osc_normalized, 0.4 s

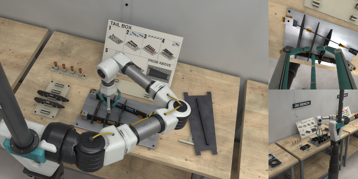R 434 -140 100, -1 -4 -100, -24 -97 4, 28, tips 0 -20 199, 18 10 199, -18 11 199. Base. Camera -379 -410 1446, 57 11 -81, 27 -96 6

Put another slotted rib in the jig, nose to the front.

[0.013, 0.564, 0.000, 0.009, -0.010, -0.580, 0.68, 0.000, 0.000, 0.000, 0.000, 0.000, 0.000, 0.000, 0.000, 0.000, 0.000, 0.000, 0.000]
